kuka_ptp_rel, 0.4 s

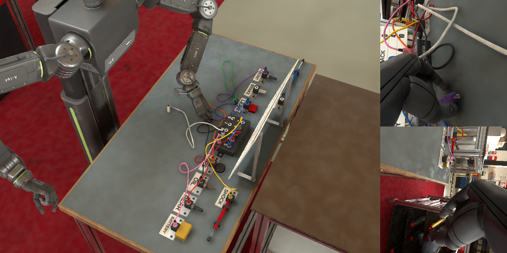R joints 50 121 -131 112 -106 -42 123, 156 -554 150, 44 -55 -71, 78 62 0, 12, tips 13 22 105, 13 57 105, 6 36 62, -8 34 56, -18 33 50. L joints 54 44 -115 110 -17 -51 56, 408 135 12, 42 28 -86, -56 83 0, 14, tips 12 -21 104, 12 -58 105, 5 -36 60, -8 -34 53, -18 -34 46. Torso joints 791. Base. Camera 900 -897 1381, -31 55 -78, 89 46 -3

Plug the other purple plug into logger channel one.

R: GRIP(12.5)
L: PTP_REL {A1 1.61, A2 1.34, A3 0.13, A4 3.31, A5 2.00, A6 -1.28, A7 -1.80}
L: GRIP(8.1)
L: SET_thumb({thumb_x 1.3, thumb_y -6.5, thumb_z -1.0})
L: SET_index({index_x 1.3, index_y 4.6, index_z -1.0})
L: SET_middle({middle_x 0.1, middle_y 0.3, middle_z 0.2})
L: SET_ring({ring_x 0.0, ring_y -0.5, ring_z -0.1})
L: SET_little({little_x 0.3, little_y 0.5, little_z 2.3})
